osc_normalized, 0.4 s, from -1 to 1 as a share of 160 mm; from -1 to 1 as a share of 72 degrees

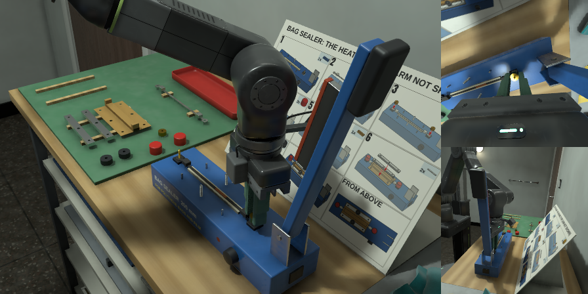R 380 542 83, 0 1 -100, 98 -19 0, 17. Base. Camera 816 198 571, -70 45 -55, 53 85 1

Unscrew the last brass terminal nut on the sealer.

[0.000, -0.003, 0.013, 0.000, 0.000, 0.147, 0.99, 0.000, 0.000, 0.000]
